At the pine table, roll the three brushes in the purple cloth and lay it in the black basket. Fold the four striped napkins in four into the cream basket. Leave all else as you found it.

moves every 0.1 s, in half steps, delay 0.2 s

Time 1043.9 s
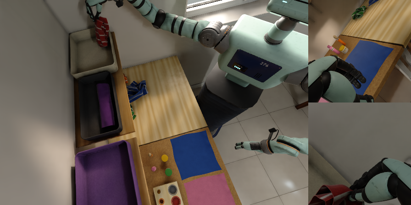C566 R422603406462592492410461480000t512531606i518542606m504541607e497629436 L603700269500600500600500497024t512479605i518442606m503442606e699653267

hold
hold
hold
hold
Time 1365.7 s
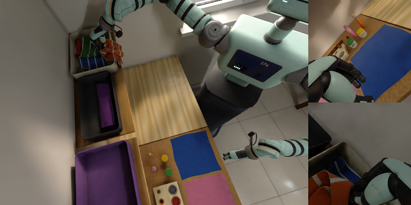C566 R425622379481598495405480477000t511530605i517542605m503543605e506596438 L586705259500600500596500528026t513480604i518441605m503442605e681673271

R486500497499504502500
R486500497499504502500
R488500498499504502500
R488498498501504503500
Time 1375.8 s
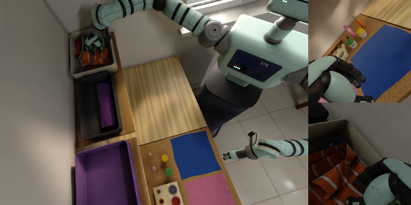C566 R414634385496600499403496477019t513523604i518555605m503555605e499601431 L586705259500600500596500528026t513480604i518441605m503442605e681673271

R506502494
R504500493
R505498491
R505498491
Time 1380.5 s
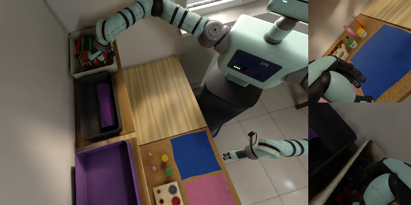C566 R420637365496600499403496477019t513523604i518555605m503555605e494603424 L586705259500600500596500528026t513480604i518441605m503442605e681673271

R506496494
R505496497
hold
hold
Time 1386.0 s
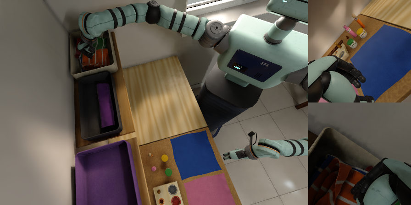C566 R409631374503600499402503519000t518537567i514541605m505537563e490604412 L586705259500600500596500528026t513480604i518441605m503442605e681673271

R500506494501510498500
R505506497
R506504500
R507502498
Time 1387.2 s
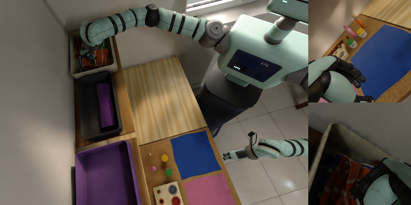C566 R410636371505600499404505528000t518537567i514541605m505537563e489605409 L586705259500600500596500528026t513480604i518441605m503442605e681673271

R511498498
R511498498
R512496496
R512496496
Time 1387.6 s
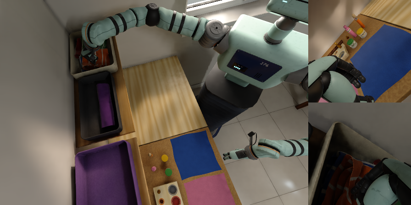C566 R412637370505600499404505528000t518537567i514541605m505537563e489605410 L586705259500600500596500528026t513480604i518441605m503442605e681673271

R512496496
R511496498
R511496498
R510496495
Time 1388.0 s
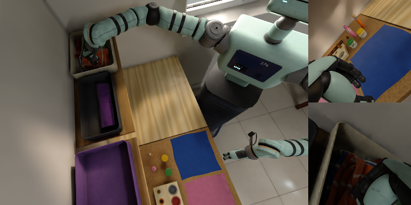C566 R414637369505600498404505528000t518537567i514541605m505537563e489605411 L586705259500600500596500528026t513480604i518441605m503442605e681673271

R510496495
R512494496
hold
hold
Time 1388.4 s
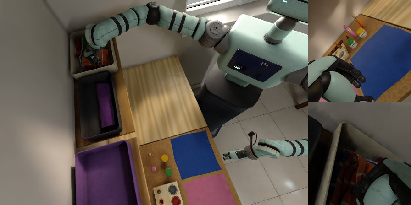C566 R415637368505600498404505528000t518537567i514541605m505537563e490605412 L586705259500600500596500528026t513480604i518441605m503442605e681673271

hold
R505496504499486502500
R506494508501472504500
R507490511501468504500
R507492511501466504500
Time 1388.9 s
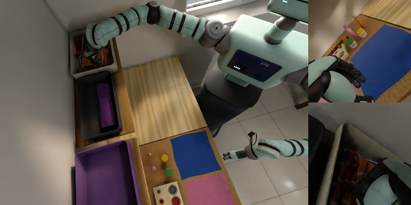C566 R416637368504600499403504524000t518537567i514541605m505537563e490604414 L586705259500600500596500528026t513480604i518441605m503442605e681673271

R508492509501466504500
R508492509501468504500
R506496508499474502500
R504502508498480499500
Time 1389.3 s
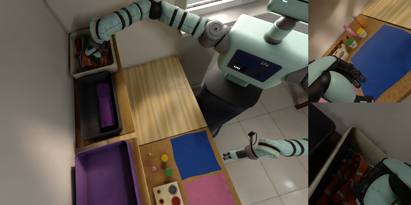C566 R417636370501600500400501499000t517537567i514541605m505537563e493603421 L587705259500600500596500528026t513480604i518441605m503442605e681673271

R502504507498482499500
R502504507500484500500
R503500505500490500500
R504500501
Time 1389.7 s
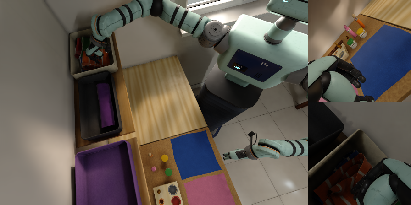C566 R417637372500600500402500481000t518537567i514541605m505537563e495603424 L586705259500600500596500528026t513480604i518441605m503442605e681673271

R504500501
R504500501
R503498497
R502496494
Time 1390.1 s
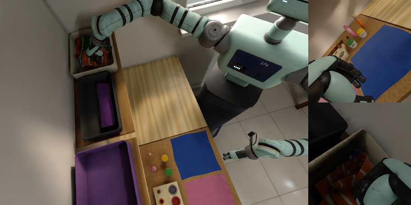C566 R417638372500600500403500477000t517537567i514541605m505537563e495603425 L586705259500600500596500528026t513480604i518441605m503442605e681673271

R501496492
R503496492
R503496492
R503496492
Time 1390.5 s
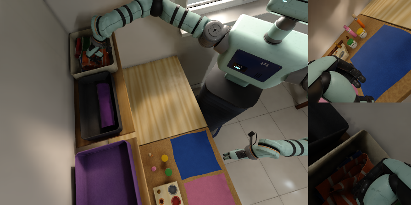C566 R416638371500600500403500477000t517537567i514541605m505537563e494603424 L586705259500600500596500528026t513480604i518441605m503442605e681673271

R503496492
R502496494
R501496496
hold
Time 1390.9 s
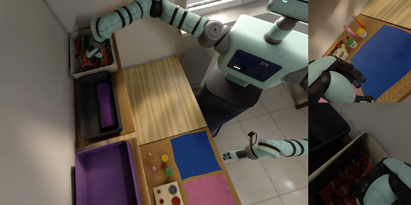C566 R416638369500600500403500477000t517537567i514541605m505537563e494604423 L586705259500600500596500528026t513480604i518441605m503442605e681673271

hold
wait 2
R504496501
R503494503
R503488510
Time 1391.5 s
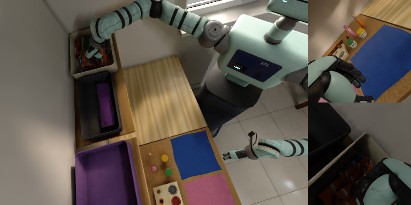C566 R416638369500600500403500477000t517537567i514541605m505537563e493604422 L586705259500600500596500528026t513480604i518441605m503442605e681673271

R502488513
R501494515
R501498515
R501498515
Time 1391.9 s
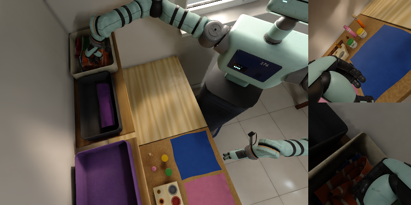C566 R416637371500600500403500477000t518537567i514541605m505537563e494603423 L586705259500600500596500528026t513480604i518441605m503442605e681673271

R501500511
R502502507
R503502503
R502504501
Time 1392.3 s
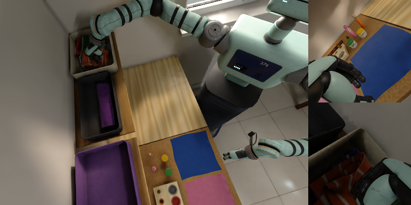C566 R415638373500600500403500477000t518537567i514541605m505537563e495603425 L586705259500600500596500528026t513480604i518441605m503442605e681673271

R503502499
R504498495
R503496492
R501496492
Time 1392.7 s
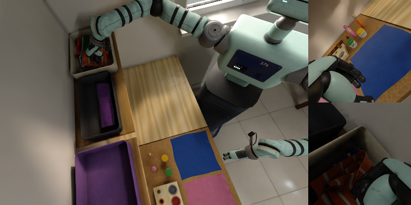C566 R415639373500600500403500477000t517537567i514541605m505537563e495603425 L586705259500600500596500528026t513480604i518441605m503442605e681673271

R503496492
R503496492
R503494492
R502494494
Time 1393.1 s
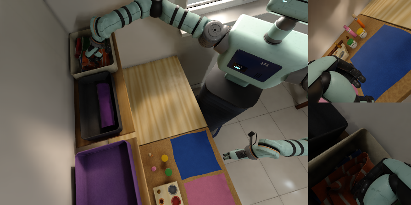C566 R415639372500600500403500477000t518537567i514541605m505537563e494604424 L586705259500600500596500528026t513480604i518441605m503442605e681673271

R502496494
R502496494
R504496495
hold
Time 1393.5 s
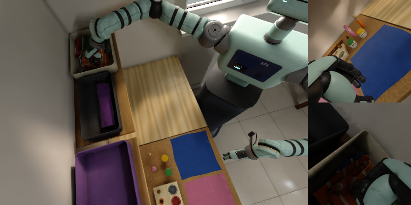C566 R415639370500600500403500477000t518537567i514541605m505537563e493604422 L586705259500600500596500528026t513480604i518441605m503442605e681673271

hold
R502496501
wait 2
R505496497
R508494494
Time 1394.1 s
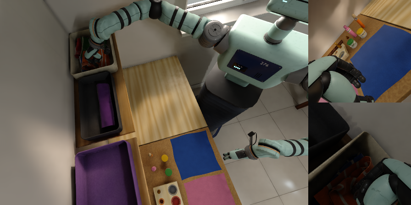C566 R414639369500600500403500477000t517537567i514541605m505537563e493604422 L586705259500600500596500528026t513480604i518441605m503442605e681673271

R508494494
R508494494
R506496494
R506496494
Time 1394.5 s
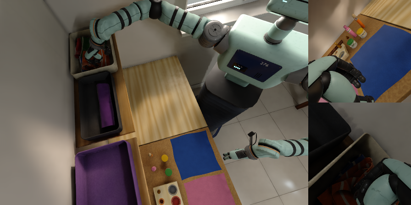C566 R415639368500600500403500477000t517537567i514541605m505537563e493604422 L586705259500600500596500528026t513480604i518441605m503442605e681673271

R506496494
R506494494
R506494494
R506496494
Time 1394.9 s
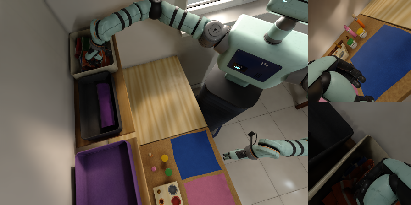C566 R416639367500600500403500477000t518537567i514541605m505537563e493604421 L586705259500600500596500528026t513480604i518441605m503442605e681673271

R506496494
R506496494
hold
hold
